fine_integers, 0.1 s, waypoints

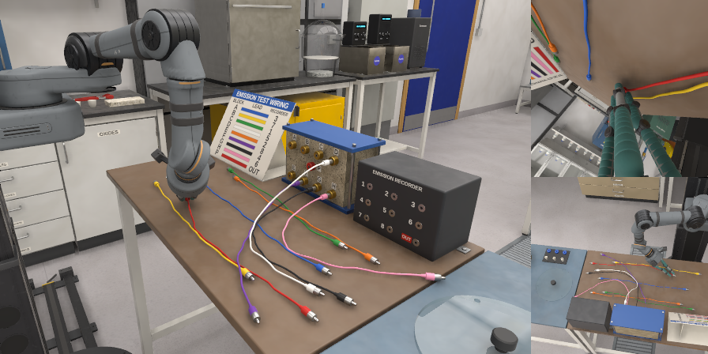R 375 -139 29, 25 72 -64, -21 -61 -77, 16. Base. Camera 2 -1072 473, 53 77 -37, 82 -57 0
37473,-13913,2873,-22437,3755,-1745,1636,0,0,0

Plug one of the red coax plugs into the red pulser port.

38009,-14214,4713,-22451,3634,-1677,0,1,59,1
